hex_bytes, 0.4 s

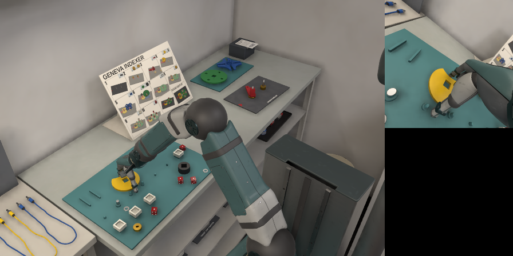R -242 940 937, -4 100 -3, -64 0 77, 65, tips 15 -9 124, 16 98 126, 6 44 74. Base. Camera 960, 0 60 80, 100 1 0

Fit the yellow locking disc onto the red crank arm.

8008008008008008008367FF8B2800801767806800800800800800800
